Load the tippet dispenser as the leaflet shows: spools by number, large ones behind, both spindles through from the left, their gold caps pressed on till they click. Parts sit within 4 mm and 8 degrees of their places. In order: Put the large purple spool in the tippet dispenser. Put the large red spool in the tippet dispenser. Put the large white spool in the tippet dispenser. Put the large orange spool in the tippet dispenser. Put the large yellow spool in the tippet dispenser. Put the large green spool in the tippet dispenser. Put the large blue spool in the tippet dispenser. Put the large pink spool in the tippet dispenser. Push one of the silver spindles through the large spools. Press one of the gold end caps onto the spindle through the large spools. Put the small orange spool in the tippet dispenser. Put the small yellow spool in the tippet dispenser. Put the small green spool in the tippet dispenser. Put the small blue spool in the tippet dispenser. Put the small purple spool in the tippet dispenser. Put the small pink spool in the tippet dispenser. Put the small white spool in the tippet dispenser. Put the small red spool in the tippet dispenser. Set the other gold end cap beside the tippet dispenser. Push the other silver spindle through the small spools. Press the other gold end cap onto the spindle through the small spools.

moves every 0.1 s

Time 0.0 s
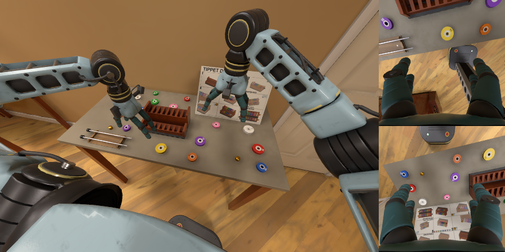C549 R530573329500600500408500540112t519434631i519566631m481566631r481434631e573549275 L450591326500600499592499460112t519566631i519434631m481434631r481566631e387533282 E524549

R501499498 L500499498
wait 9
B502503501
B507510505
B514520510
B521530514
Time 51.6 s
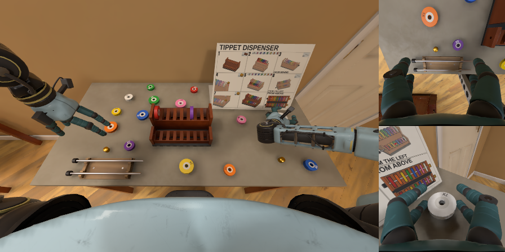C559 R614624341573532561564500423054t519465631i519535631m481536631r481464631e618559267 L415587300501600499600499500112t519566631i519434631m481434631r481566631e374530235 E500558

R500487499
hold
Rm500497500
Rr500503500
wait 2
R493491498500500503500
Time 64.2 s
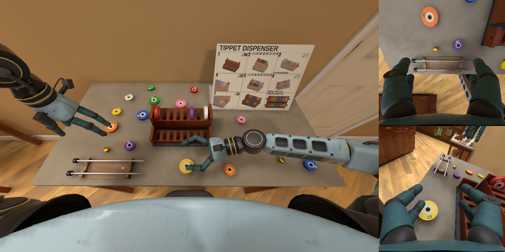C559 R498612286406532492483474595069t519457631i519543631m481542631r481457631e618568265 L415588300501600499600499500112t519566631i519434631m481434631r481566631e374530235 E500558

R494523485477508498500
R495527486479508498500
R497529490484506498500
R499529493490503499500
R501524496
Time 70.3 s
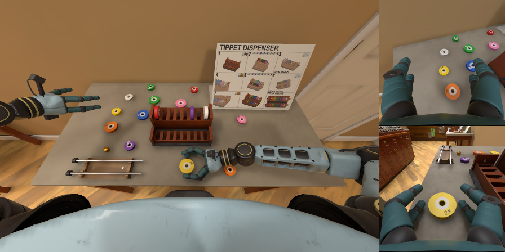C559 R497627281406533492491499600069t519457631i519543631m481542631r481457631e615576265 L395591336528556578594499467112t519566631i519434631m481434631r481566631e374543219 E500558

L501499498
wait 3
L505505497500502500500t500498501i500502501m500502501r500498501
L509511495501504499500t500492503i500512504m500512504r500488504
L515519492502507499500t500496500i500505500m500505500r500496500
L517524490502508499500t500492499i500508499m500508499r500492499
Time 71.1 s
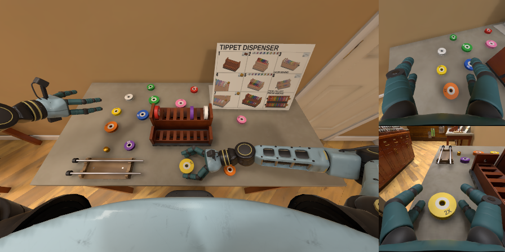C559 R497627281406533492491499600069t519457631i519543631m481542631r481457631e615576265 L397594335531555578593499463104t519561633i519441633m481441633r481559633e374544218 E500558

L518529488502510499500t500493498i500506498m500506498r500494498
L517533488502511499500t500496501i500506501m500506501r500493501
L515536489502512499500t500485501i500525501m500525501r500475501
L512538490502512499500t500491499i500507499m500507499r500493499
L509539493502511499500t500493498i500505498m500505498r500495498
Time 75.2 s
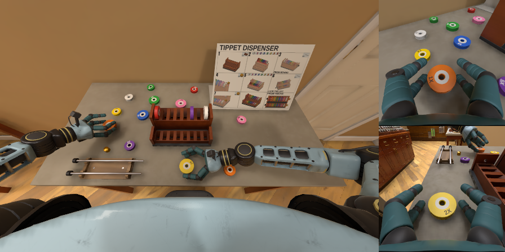C559 R497627281406532492491499600069t519457631i519543631m481542631r481457631e615576264 L404623329550550571582500442054t519535631i519465631m481464631r481536631e373558223 E500558

hold
hold
L501499499r500497500
hold
L502497498m500503500
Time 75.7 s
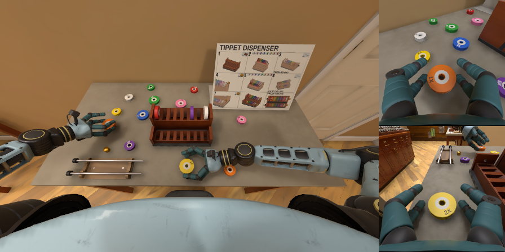C559 R497627281406533492491499600069t519457631i519543631m481542631r481457631e615576264 L404622329551550570581500442054t519535631i519465631m481464631r481536631e374558223 E500558

L508489499499500503500m500504500
L515480500498501507500
L528472501497503513500
L538468501496504517500r500496499
L543468501495506520500
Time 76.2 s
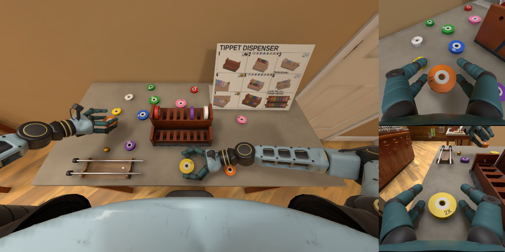C559 R497627281406532492491499600069t519457631i519543631m481542631r481457631e615577265 L411615329546558567579507440054t519535631i519465631m481465631r481536631e373551224 E500558

L543470502495506521500m500504499
L539474503494506522500r500496500
L536476503494506522500
L534478503494506521500
L533478502493507520500
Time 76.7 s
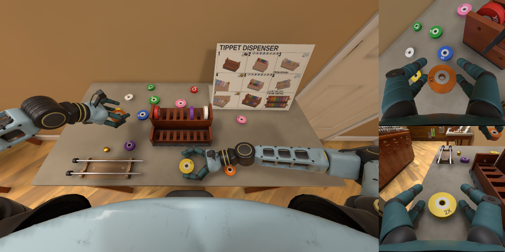C559 R497627281406532492491499600069t519457631i519543631m481542631r481457631e615576264 L428605330531576557568524431054t519535631i519465631m481465631r481536631e372548234 E500558

L532479503492508520500
L532480502491509520500
L532480503491509520500
L532481502491510519500m500503500
L533481502490510519500e523499564
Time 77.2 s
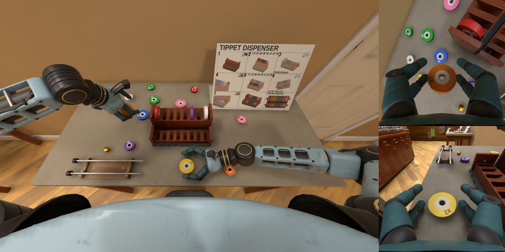C559 R497627281406533492491499600069t519457631i519543631m481542631r481457631e615576264 L440597331514588545551532420054t519535631i519465631m481465631r481535631e375552256 E500558

L533482502489510518500
L534482502488510518500
L534483502487511517500
L535483502487511517500
L537485502487511516500
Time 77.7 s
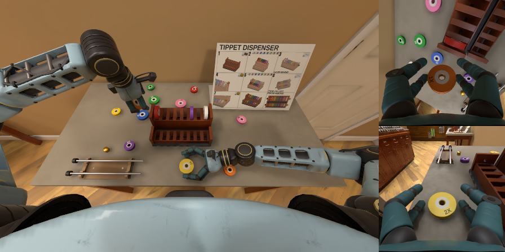C559 R497627281406532492491499600069t519457631i519543631m481542631r481457631e614576264 L453589332496596527530527409054t519535631i519465631m481465631r481535631e389549281 E500558

L539488502487511516500e553485545
L542492502486511515500e556478539
L543500502485512514500e558474533
L543509501485511513500m500504500e560474527
L534521501487510511500e551483519
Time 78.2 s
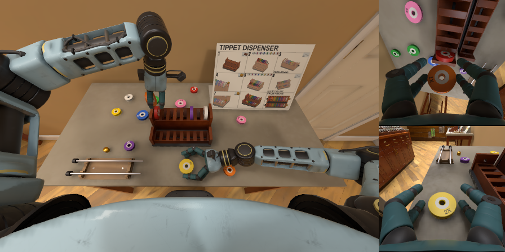C559 R497627281406532492491499600069t519457631i519543631m481542631r481457631e614577264 L470588333477597509509511401054t519535631i519465631m481465631r481535631e412541297 E500558

L523529500489508509500
L511532500492506506500
L504530499495504503500
L500525499
L499518499499501500500
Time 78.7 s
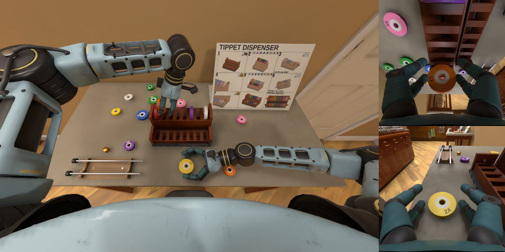C559 R497627281406532492491499600069t519457631i519543631m481542631r481457631e614576264 L476599333469595499501499400054t519535631i519465631m481465631r481535631e424542301 E500558

L499511499
hold
hold
hold
Lr500496499
hold
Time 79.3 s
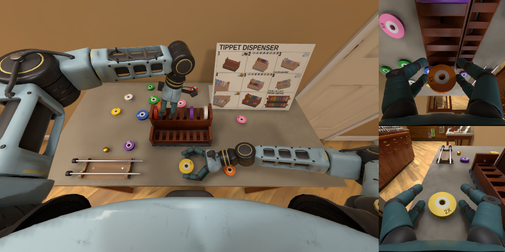C559 R497627281406532492491499600069t519457631i519543631m481542631r481457631e614576264 L476602333469595499500499400054t519535631i519465631m481465631r481535631e424543301 E500558

hold
hold
L498500499
Lr500497500
hold
L499499499
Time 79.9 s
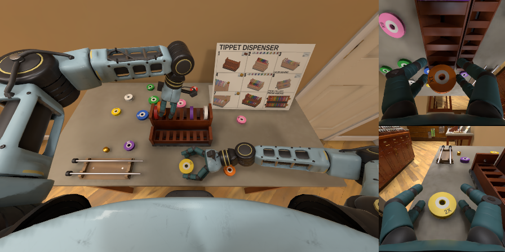C559 R497627281406532492491499600069t519457631i519543631m481542631r481457631e614576264 L476602333469595499500499400054t519535631i519465631m481465631r481535631e423543301 E500558

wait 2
L499500499
L499502499501501500500
L499504498
L499505498
L499505498
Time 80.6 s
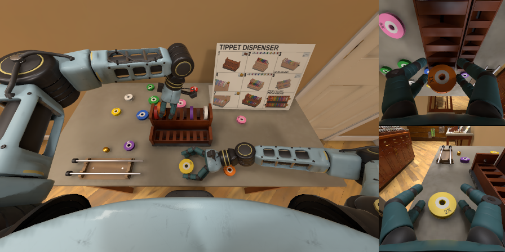C559 R497627281406532492491499600069t519457631i519543631m481542631r481457631e614576264 L476604333469595500500500400054t519535631i519465631m481465631r481535631e423544301 E500558

L499504499
L499504499r500496500
L499504499
L499504499
hold
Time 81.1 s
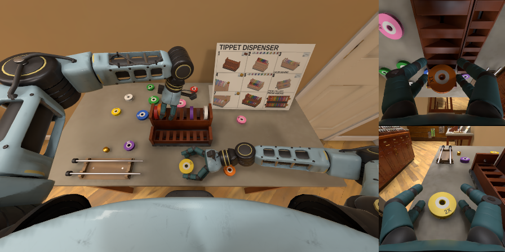C559 R497627281406532492491499600069t519457631i519543631m481542631r481457631e614576264 L475606333469595500499500400054t519535631i519465631m481465631r481535631e423545301 E500558

hold
hold
hold
L500500499500500497500
L500500499500500494500
L500501498500500492500e489500497
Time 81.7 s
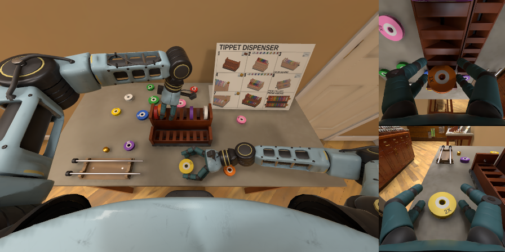C559 R497627281406532492491499600069t519457631i519543631m481542631r481457631e614576264 L476606333472596500499500400054t519535631i519465631m481465631r481535631e422545301 E500558

L500501498500500491500
L500501498500500491500m500503499
L500501498500500491500
L500502499500500491500
L500502499500500491500m500503500
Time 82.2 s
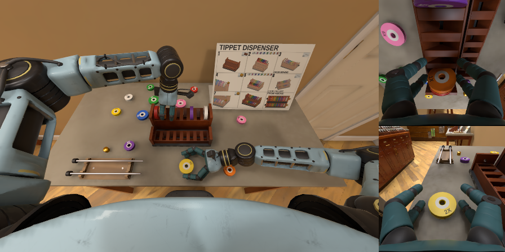C559 R497627281406532492491499600069t519457631i519543631m481542631r481457631e614576264 L476607333485599500499500400054t519535631i519465631m481465631r481535631e416546299 E500558

L501502499500500491500r500497500
L500502499500500491500
L500501499
hold
hold
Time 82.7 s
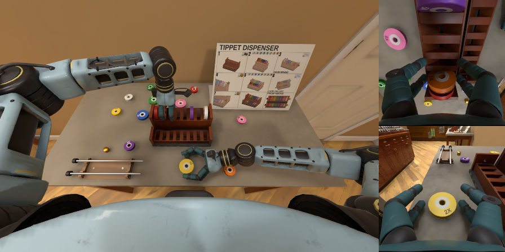C559 R497627281406532492491499600069t519457631i519543631m481542631r481457631e614576264 L477608333494600500499500400054t519535631i519465631m481465631r481535631e412548298 E500558

hold
Lt500508500i500492500m500494500r500506500
Lm500493500r500507500
Lm500492500r500508500
Lm500496500r500505500
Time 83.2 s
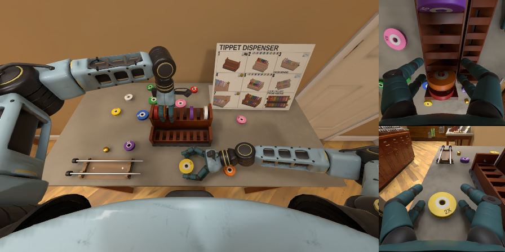C559 R497627281406532492491499600069t519457631i519543631m481542631r481457631e614576264 L477608333494600500499500400069t519543631i519458631m481458631r481542631e412548298 E500558

Lm500498500
Lr500501500
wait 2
L500494499
L500488499
L500478499
L499470500500500499500
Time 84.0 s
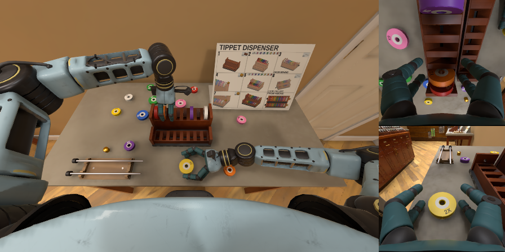C559 R497627281406532492491499600069t519457631i519543631m481542631r481457631e614576264 L477605333494600500499500400070t519543631i519457631m481457631r481543631e412547298 E500558

L495463509503499494500
L492460519506498489500
L487468529508496485500e478493488
L483480535509494482500
L481492536509493481500
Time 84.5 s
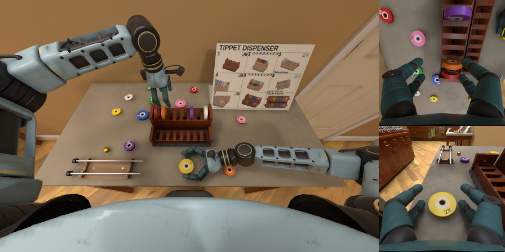C559 R497627281406532492491499600069t519457631i519543631m481542631r481457631e614577264 L474591341509599507504507400070t519543631i519457631m481457631r481543631e406544294 E500558

L481500534509492480500
L481505531509491480500
L482508529509491479500
L482511527508491479500
L481513525507491479500
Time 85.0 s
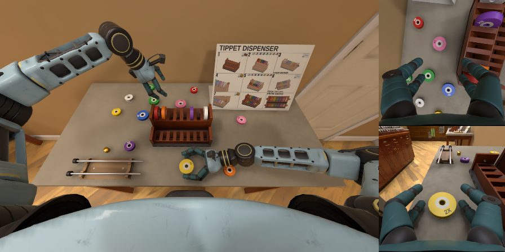C559 R497628281406532492491499600069t519457631i519543631m481542631r481457631e614577264 L467593355535591521519515403070t519543631i519457631m481457631r481543631e396550287 E500558

L481515523506491479500
L481517522506491478500
L481518520506492478500
L480520519505492478500
L480522518504493477500
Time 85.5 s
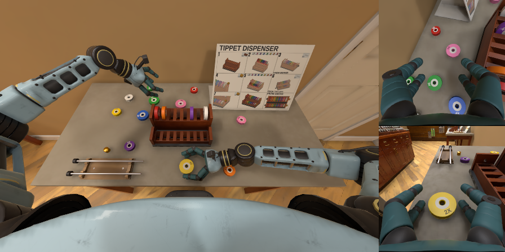C559 R497628281406532492491499600069t519457631i519543631m481542631r481457631e614577264 L460599365558575533535514407070t519543631i519457631m481457631r481543631e390559280 E500558

L480526516504493477500
L481530515504493477500
L481535513503493478500
L482540510502494479500e508535494
L486544507502495480500
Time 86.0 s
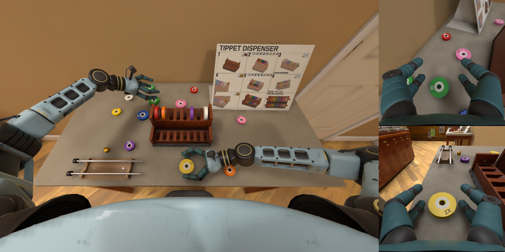C559 R497627281406533492491499600069t519457631i519543631m481542631r481457631e615577264 L452612372575552542546504411070t519543631i519457631m481457631r481543631e390572276 E500558

L491542503502496486500
L496536501502498492500
L499527499501499497500
L500519499
hold
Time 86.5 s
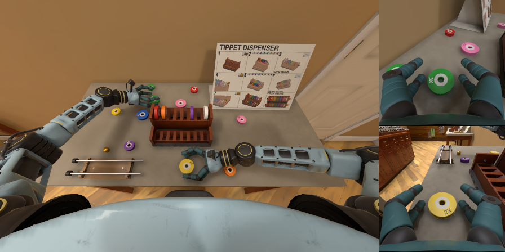C559 R497627281406533492491499600069t519457631i519543631m481542631r481457631e615576264 L450625373580541545549499413070t519543631i519457631m481457631r481543631e395581275 E500558

L501504499
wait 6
L501499499
hold
hold
R500501500
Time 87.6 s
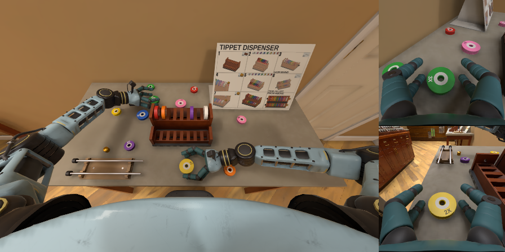C559 R497627281406532492491499600069t519457631i519543631m481542631r481457631e615576264 L450626373580541545549499413070t519543631i519457631m481457631r481543631e395582275 E500558

R500502500t500501500i500499500
R499503500t500506500i500491500m500492500r500508500
Rt500503500i500498500m500498500r500503500
Rt500507499i500489499m500489499r500511499
Rt500499500i500502500m500501500r500499500
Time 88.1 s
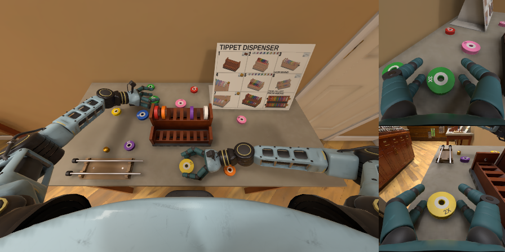C559 R496628281406532492491499600059t519462631i519537631m481538631r481462631e614577264 L450626373580541545549499413070t519543631i519457631m481457631r481543631e395582275 E500558

Rt500500501i500501500m500501500r500499500
Rt500499500
Ri500499500m500499500r500501500
R500500500t500506499i500490499m500490499r500510499
Rt500503500i500497500m500497500r500503500
Rt500508500i500489499m500489499r500511499
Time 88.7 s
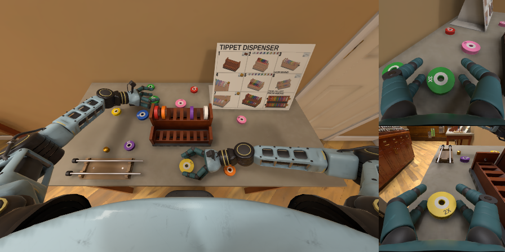C559 R496628281406532492491499600051t519465631i519533630m481536631r481464631e614577264 L450626373580541545549499413070t519543631i519457631m481457631r481543631e395582275 E500558

Rt500500501i500503501m500499500r500502500
hold
Rt500497500
Rm500498500
Ri500501500r500503500
Rm500497500
hold
R501497499
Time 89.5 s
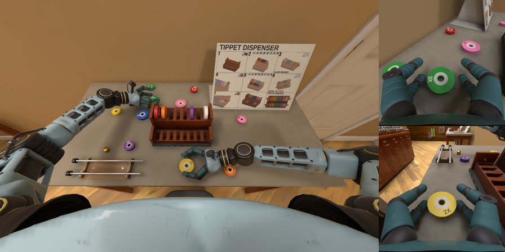C559 R496628281406532492491499600054t519465631i519535631m481536631r481464631e614577264 L450626373580541545549499413070t519543631i519457631m481457631r481543631e395582275 E500558

R501493499r500504500
R500488498m500496500
R500486498
R499487498m500496499r500504500e502489505
R500492499m500496499
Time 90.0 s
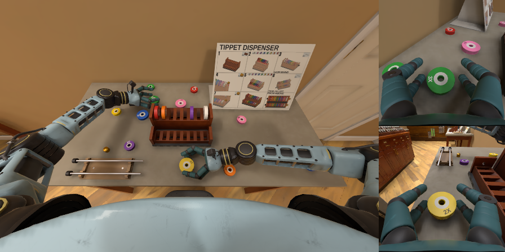C559 R496624281406533492491499600054t519465631i519535631m481536631r481464631e615574265 L450626373580541545549499413070t519543631i519457631m481457631r481543631e395582275 E500558

hold
Rm500495499r500505499
Rm500495500
hold
R500498499r500506500
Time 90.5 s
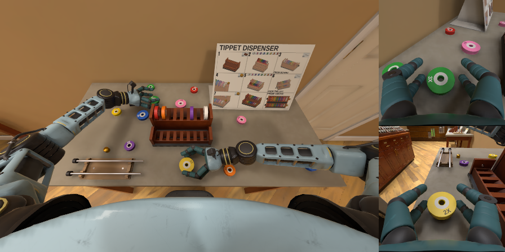C559 R496623281406532492491499600054t519465631i519535631m481536631r481464631e615574266 L450627373580541545549499413070t519543631i519457631m481457631r481543631e395582275 E500558

R499493501504499499500
R498487504508498498500
R498483509514495496500
R498482512517494495500m500494500r500506499
R497483514520492495500
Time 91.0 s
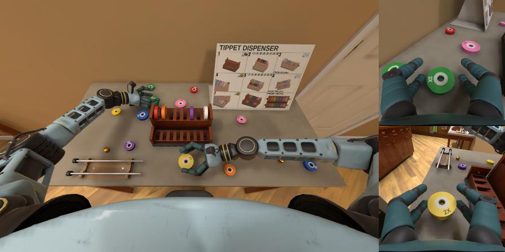C559 R496619284407537492487487598054t519465631i519535631m481536631r481464631e615568270 L450627373580541545549499413070t519543631i519457631m481457631r481543631e395582276 E500558

R496485515520492495500
R496486514521491495500r500506499
R497488514520491494500m500493499
R498489513520490494500
R498489512520490494500
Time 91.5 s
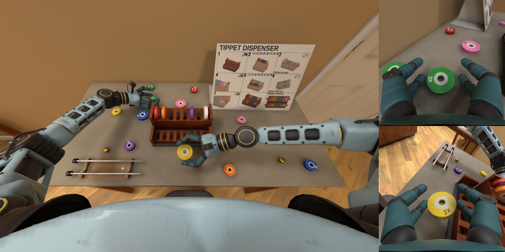C559 R494614290412546493472461588054t519465631i519535631m481536631r481464631e612558277 L450627373580541545549499413070t519543631i519457631m481457631r481543631e395582275 E500558

R497490511520489494500r500507499e491476515
R497490510520489494500
R496490511519489494500
R496490511519489494500
R496490511519488494500
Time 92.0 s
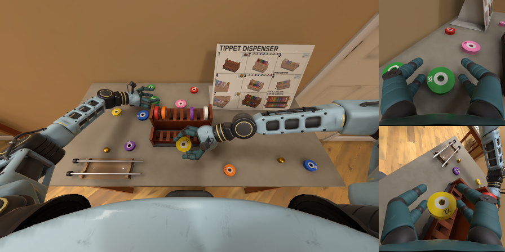C559 R493610295417555493456442568054t519465631i519535631m481536631r481464631e608550283 L450627373580541545549499413070t519543631i519457631m481457631r481543631e396582275 E500558

R497491511519487494500m500493499r500508499
R497491511518487495500
R497492511518487495500e490488508
R497491510518487494500r500508500
R498492509518486494500
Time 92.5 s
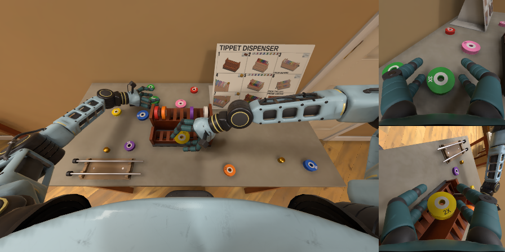C559 R492607300423564494440431541054t519465631i519535631m481535631r481464631e604544286 L450627373580541545549499413070t519543631i519457631m481457631r481543631e395582275 E500558

R497491509517486494500
R498492509517486494500r500509499
R498493509516485494500
R498493509516485494500
R497493510516484494500m500492500
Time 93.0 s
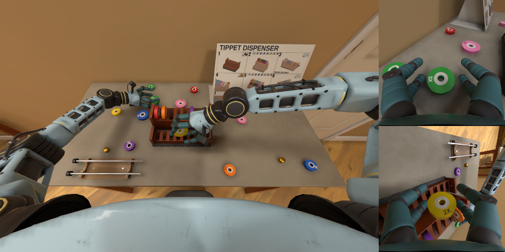C559 R491604304430571495428431510054t519465631i519535631m481536631r481464631e600541289 L450627373580541545549499413070t519543631i519457631m481457631r481543631e395582275 E500558

R497492510516484494500
R497493510515484494500
R498493509515484494500r500509499
R498493509514484494500m500492499
R498492509514483494500e487491506
